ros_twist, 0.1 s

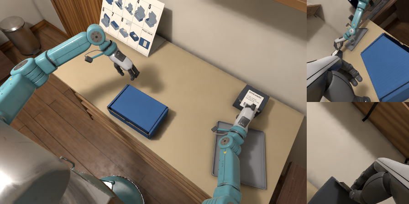R 732 -424 84, 84 -14 -52, 52 -9 85, 0, tips 15 39 124, 19 51 125, 4 52 125. L 578 124 162, 8 -1 -100, -7 100 -2, 37, tips 15 -21 124, 21 -73 125, 4 -73 125. Base. Camera 181 -222 833, 43 23 -87, 48 -88 1

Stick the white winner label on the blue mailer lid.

right_twist: {linear: {x: -0.020, y: 0.001, z: 0.000}, angular: {x: 0.00, y: 0.00, z: 0.00}}
right_gripper: {position: 0.000}
right_thumb: {thumb_x: 0.000, thumb_y: 0.000, thumb_z: 0.000}
right_index: {index_x: 0.000, index_y: 0.000, index_z: 0.000}
right_middle: {middle_x: 0.000, middle_y: 0.000, middle_z: 0.000}
left_twist: {linear: {x: 0.000, y: 0.000, z: 0.000}, angular: {x: 0.00, y: 0.00, z: 0.00}}
left_gripper: {position: 0.037}
left_thumb: {thumb_x: 0.000, thumb_y: 0.000, thumb_z: 0.000}
left_index: {index_x: 0.000, index_y: 0.000, index_z: 0.000}
left_middle: {middle_x: 0.000, middle_y: 0.000, middle_z: 0.000}
cmd_vel: {linear: {x: 0.000, y: 0.000}, angular: {z: 0.00}}
